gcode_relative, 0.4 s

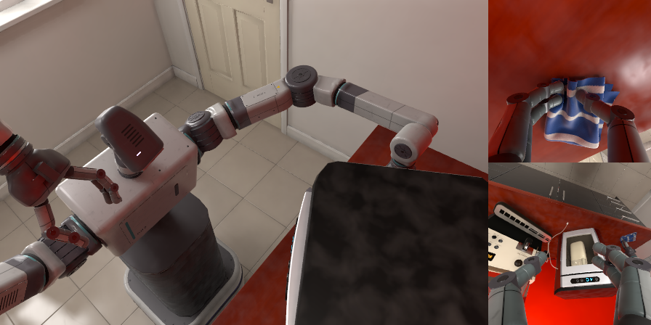R 339 -160 1362, 47 17 -87, -34 94 0, 69, tips 0 -44 146, 12 43 146, -12 43 147. L 649 490 928, 1 1 -100, -68 -73 -1, 18, tips 0 17 143, 12 -17 145, -12 -19 145. Camera 763 -191 1868, -46 42 -78, 75 65 -9

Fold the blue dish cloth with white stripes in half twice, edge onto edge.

T1 G91 G1 X0.2 Y0.3 Z0.0 A0.0 B0.0 C0.0 S69.5
T2 G91 G1 X0.0 Y0.1 Z0.0 A0.0 B0.0 C0.0 S17.0
T2 M100 (thumb) 0.0 4.8 2.9
T2 M100 (index) 0.0 -1.0 0.6
T2 M100 (middle) 0.0 -2.3 2.3
